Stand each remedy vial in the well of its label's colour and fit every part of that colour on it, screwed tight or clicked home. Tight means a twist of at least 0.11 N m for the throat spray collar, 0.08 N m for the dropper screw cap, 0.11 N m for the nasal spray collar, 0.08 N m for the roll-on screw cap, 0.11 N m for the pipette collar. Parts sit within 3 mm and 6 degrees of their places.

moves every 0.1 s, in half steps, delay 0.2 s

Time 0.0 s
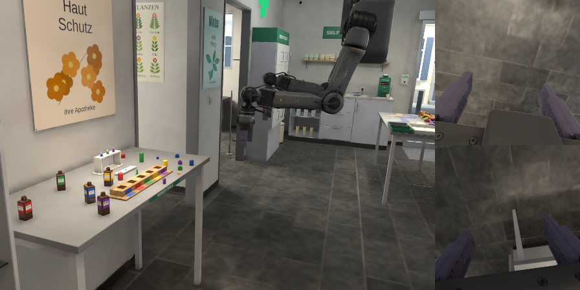C514 R572580737500600500467500406094e659540752 L534592632500600500533500594094e625542637

hold
B501499501
B502498505
B504496510
B507494516
B509492521
B511490526
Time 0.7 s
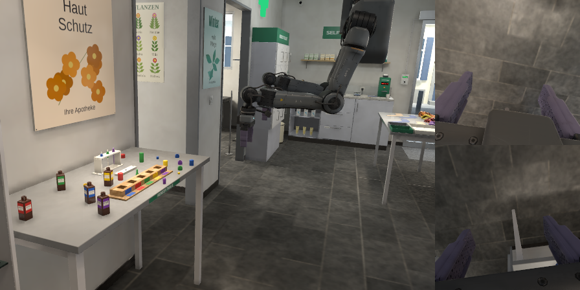C514 R570580736500600500469500405094e657540753 L535592630500600500531500595094e625542637

B514488531
B516487535
B518485540
B519484545
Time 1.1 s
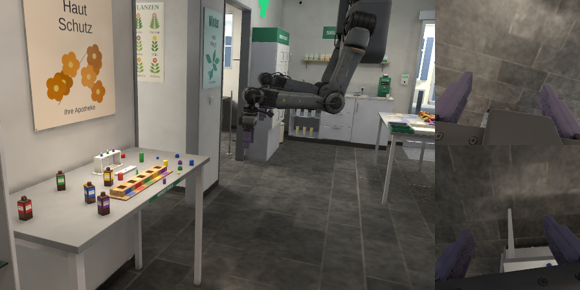C514 R564580733500600500476500403094e650540757 L537592625500600500524500597094e626542639

B521482549
B524480553
B526479557
B527478561
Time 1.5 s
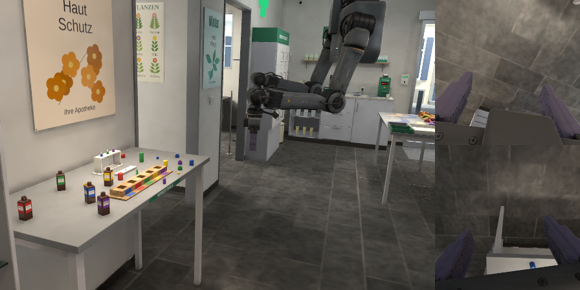C514 R552580726500600500492500400094e631540763 L542592615500600500508500600094e629542642

B529477564
B530476567
B532474570
B533473573
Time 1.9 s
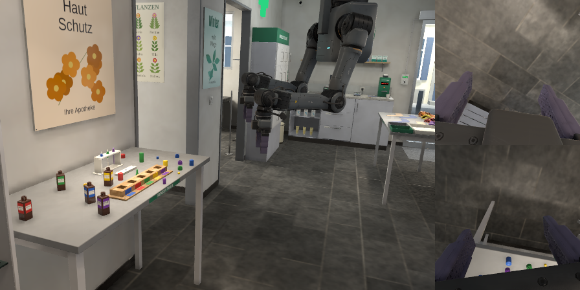C514 R541580716500600500508500400094e615540765 L549592605500600500492500600094e630542646

B534473576
B535472578
B536472580
B537471582
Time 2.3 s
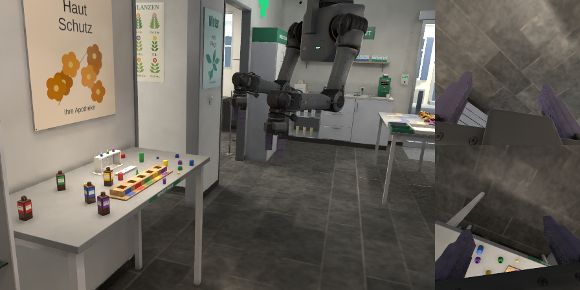C514 R527580697500600500533500406094e583540763 L563592592500600500467500594094e631542653

B538470583
B539470584
B539470584
B538470585
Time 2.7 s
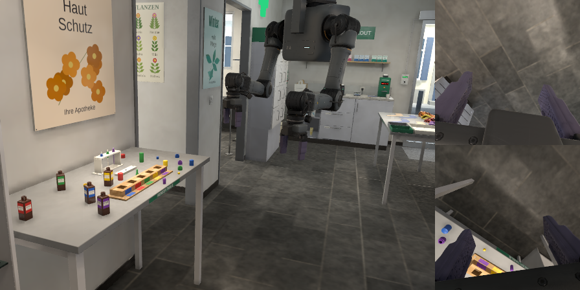C514 R518580676500600500556500417094e556540754 L580592583500600500444500583094e630542659

B538470585
B538470584
B539470584
B538470583
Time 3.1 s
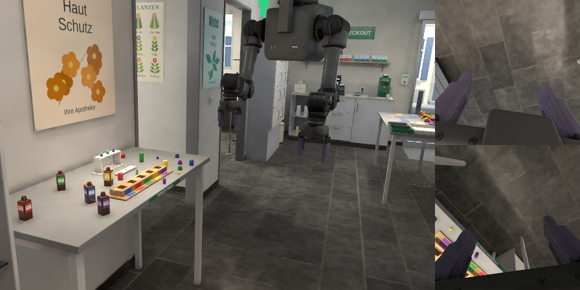C514 R516580656500600500573500432094e537540742 L597592579500600500427500568094e629542664

B537471582
B536472581
B536472578
B535472576
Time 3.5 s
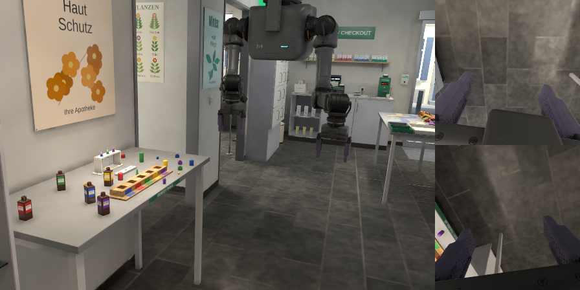C514 R518580633500600500588500453094e517540721 L616592579500600500412500547094e625542669

B534473574
B532475571
B530475569
B529476566
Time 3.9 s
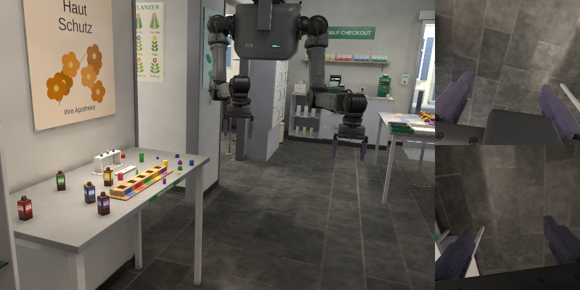C514 R525580612500600500597500475094e503540698 L633592584500600500403500525094e621542673

B528478562
B526479558
B524480554
B522481549
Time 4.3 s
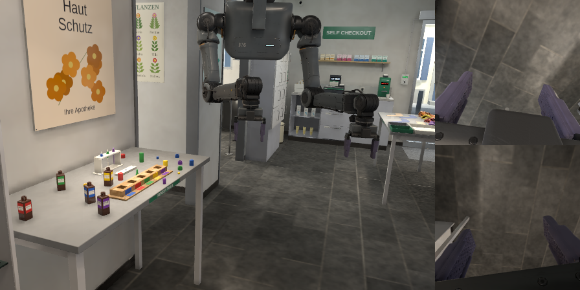C514 R537580595500600500600500497094e495540672 L648592592500600500400500503094e615542676

B520483545
B518485541
B516486537
B514488532
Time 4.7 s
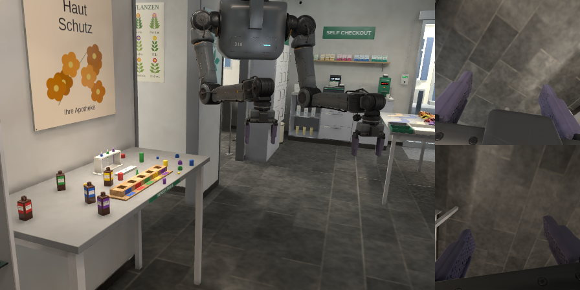C514 R545580586500600500599500511094e494540659 L656592598500600500401500489094e613542677

B512490527
B510492522
B507493517
B505495512
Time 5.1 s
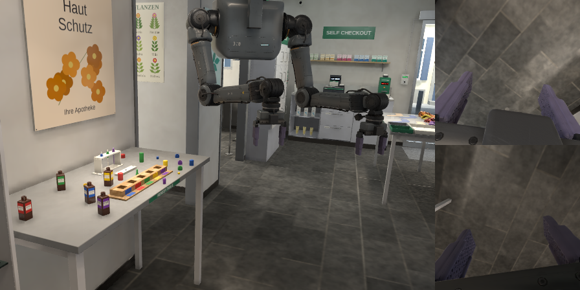C514 R552580581500600500598500521094e494540648 L661592603500600500402500479094e610542678

B503498507
hold
hold
hold
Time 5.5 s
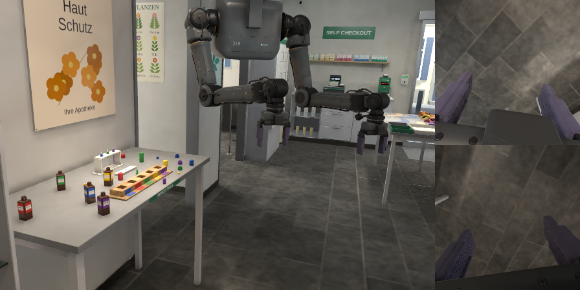C514 R555580578500600500597500525094e494540643 L663592605500600500403500475094e609542678

hold
hold
hold
R496504493498500501500
R489510482493502504500
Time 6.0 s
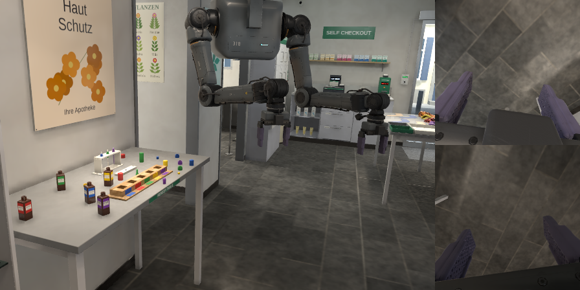C514 R555580579500600500597500525094e494540643 L663592605500600500403500475094e609542678

R480518467486502504500
R470526454481502507500
R459530440477504508500
R450536427473504509500
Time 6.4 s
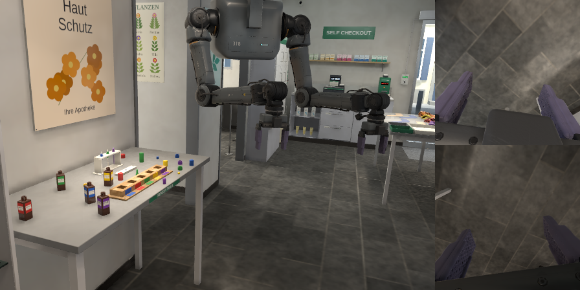C514 R551584572496599491597506523094e489540640 L663592605500600500403500475094e609542678

R442540421469502508500
R431542414467500505500e430490467
R419544412470500504500e419484462
R405544410473500500500e414476459
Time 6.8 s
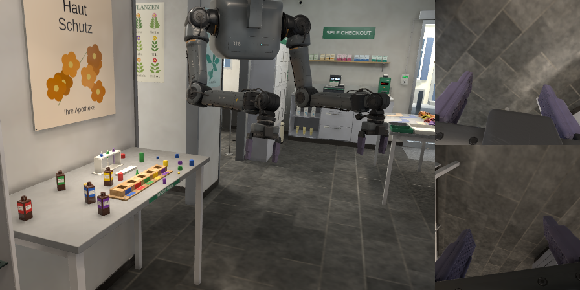C514 R540591557490595472597516519094e481539635 L663592605500600500403500475094e609542678

R395544418476498497500e411470462
R378544423481498494500e406462465
R363544435488500492500e406454467
R345540447495502490500e404448470
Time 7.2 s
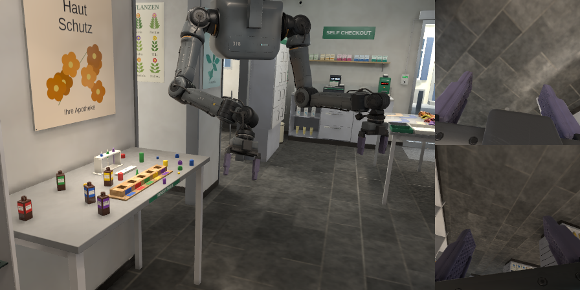C514 R519601538490588453597520516094e463534626 L663592605500600500403500475094e609542678

R331534464503506488500e407442475
R318526481510512488500e410438480
R311518500515518485500e414434488
R308510524521526483500e421430494
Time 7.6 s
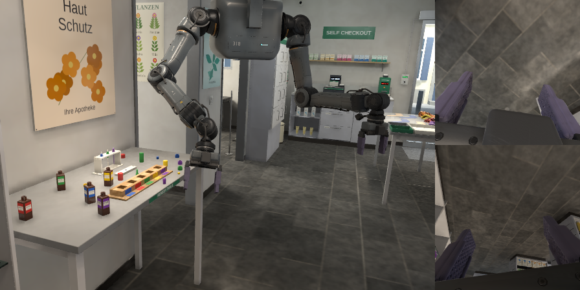C514 R484609528494587452598513512094e443523620 L663592605500600500403500475094e609542678

R310502547527534485500e428430498
R317494564530542484500e437432503
R328486577530548484500e444436507
R343476582529550487500e452442509
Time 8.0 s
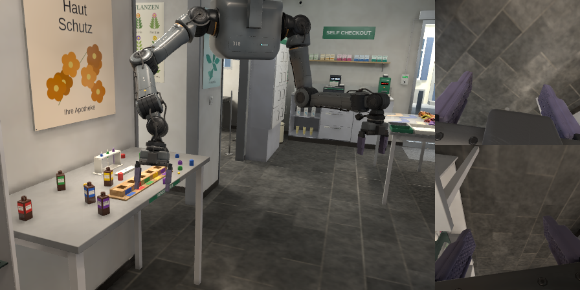C514 R437611537496596471599500486094e421504619 L663592605500600500403500475094e609542678

R364470582526550489500e459450511
R387466576523546492500e468458511
R408468567521540493500e476466510
R433472553516534494500e483474510
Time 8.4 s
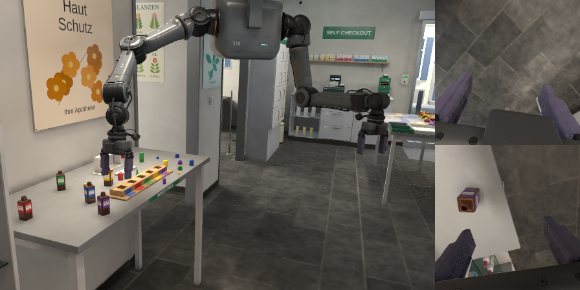C514 R408605553498599489589497454094e413495621 L663592605500600500403500475094e609542678

R453478539509524496500e484480504
R475488522504514499500
R490496507
R499500502502500501500
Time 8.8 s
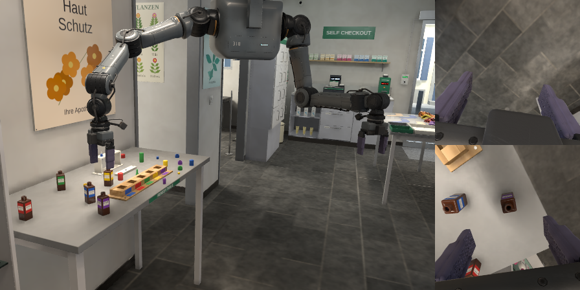C514 R395600563500600499576499435094e409488623 L663592605500600500403500475094e609542678

hold
hold
hold
R500508500e500510500 L500508500e500508500
R500522500e500524500 L500522500e500522500
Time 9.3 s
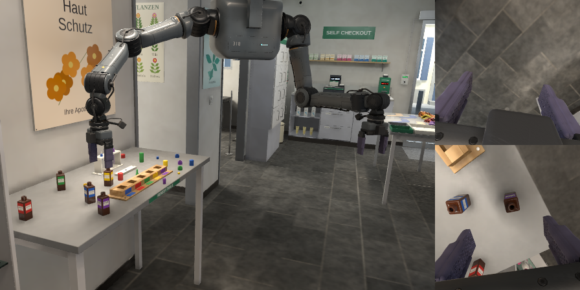C514 R394599564500600500575500434094e408488623 L663592605500600500403500475094e609542678

R499538502e501536498 L500536500e500536500
R500548500e503546497 L500548500e500542500
R501552498e505550497 L500552500e500542500
R500548500e503546497 L500546500e500540500
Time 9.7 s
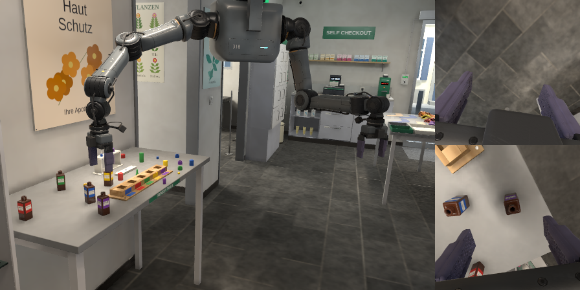C514 R394604564500600500575500434094e409493623 L663597605500600500403500475094e609547678

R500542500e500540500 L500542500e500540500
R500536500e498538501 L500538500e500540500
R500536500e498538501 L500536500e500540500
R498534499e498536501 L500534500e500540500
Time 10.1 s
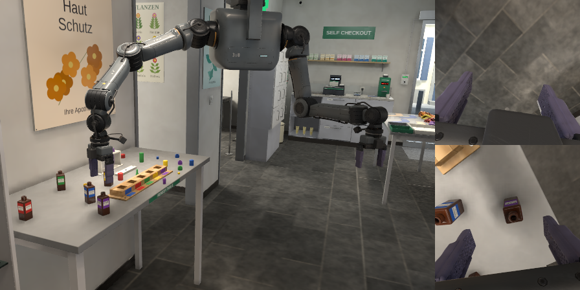C514 R394615564500600500575500434094e409503623 L663607605500600500403500475094e609556678

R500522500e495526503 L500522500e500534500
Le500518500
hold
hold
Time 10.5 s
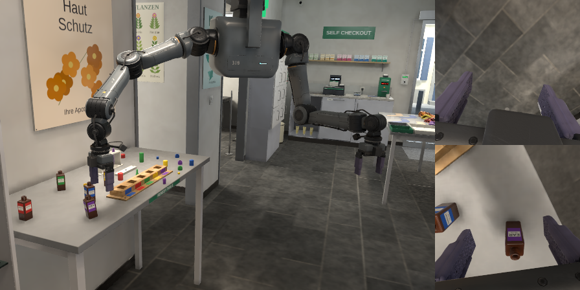C514 R394622564500600500575500434094e409510623 L663614605500600500403500475094e609564678

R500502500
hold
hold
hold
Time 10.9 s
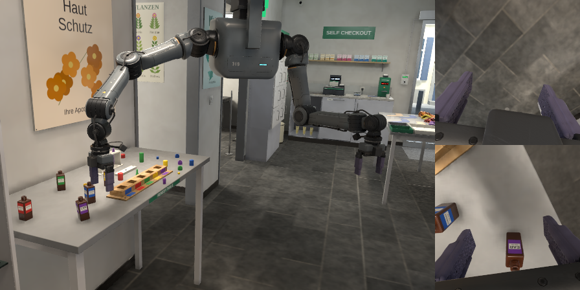C514 R394622564500600500575500434094e408510623 L663614605500600500403500475094e609565678

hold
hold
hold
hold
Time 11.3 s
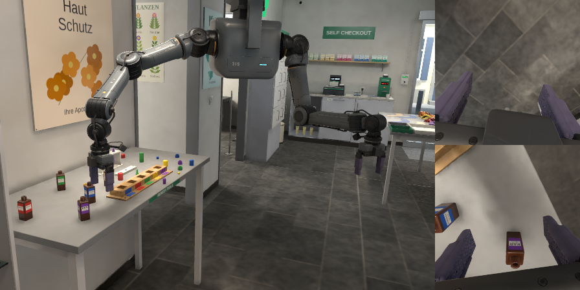C514 R394622564500600500575500434094e408510623 L663614605500600500403500475094e610565678

hold
R496500493495502503460
R490500485492506506460
R485500481486510513460
R484500477482512518500
R483500479482514520465
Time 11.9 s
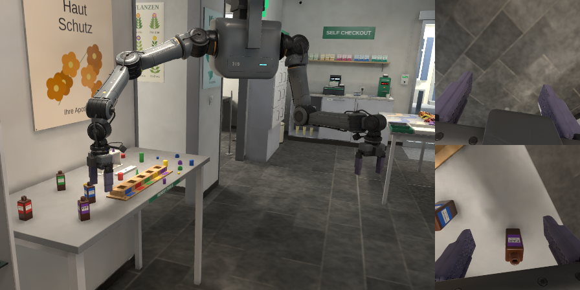C514 R393622562497600497574500432094e408510624 L663614605500600500403500475094e610565678

R484500477479514521500
R483498479479514521500
R483498479482514520500
R485500479487512517500
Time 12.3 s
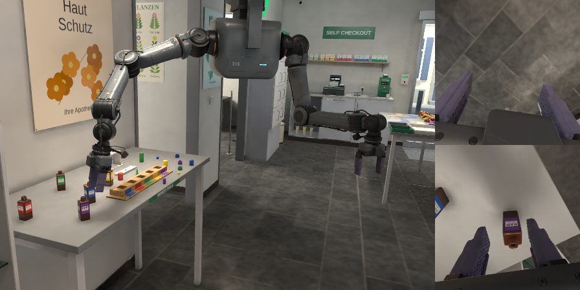C514 R389622557480596483565500424052e405509628 L663614605500600500403500475094e610565678

R490500483490508512500
R494500492
R496500499
hold
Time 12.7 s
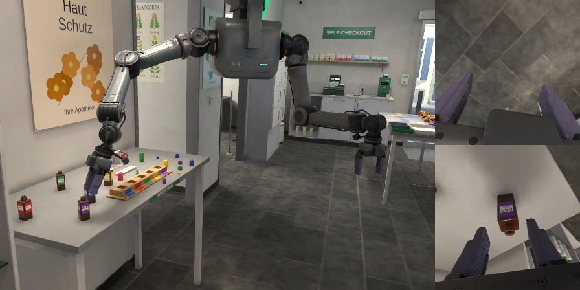C514 R386622553468592477559500420052e405510628 L663614605500600500403500475094e609565678

R500500500
hold
R495506496
R490516493499500502500
R484532489
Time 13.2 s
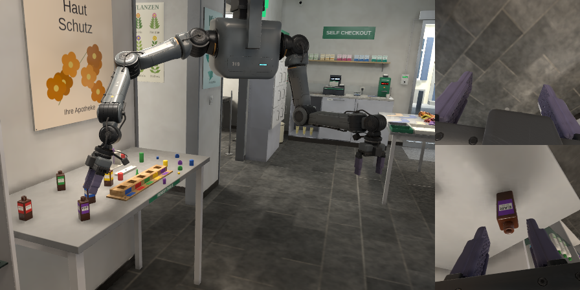C514 R386622553468592476559500419052e405510628 L663614605500600500403500475094e610565678

R481546486
R483548487
R487540488
R490526491
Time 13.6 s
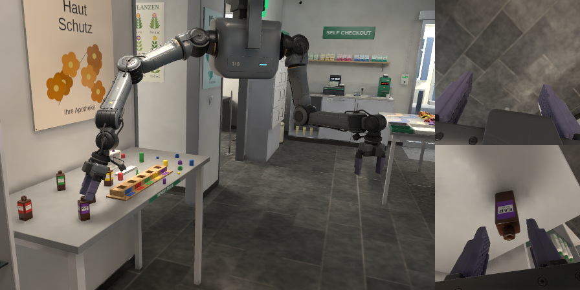C514 R382630550467591476559500419052e412519624 L663614605500600500403500475094e610565678

R493514494
R496506499
hold
R500502500
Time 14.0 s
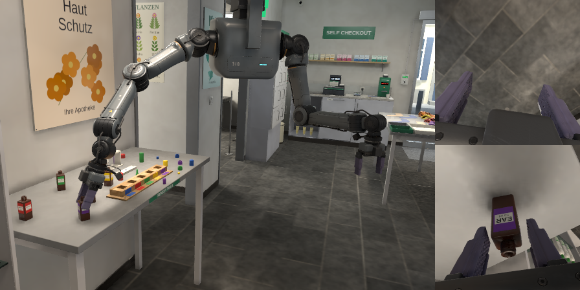C514 R380635548467591476559500419052e416522621 L663614605500600500403500475094e610565678

R500500500500500500460
R502500501500500500460
R500500500500500500460
R500500500500500500460
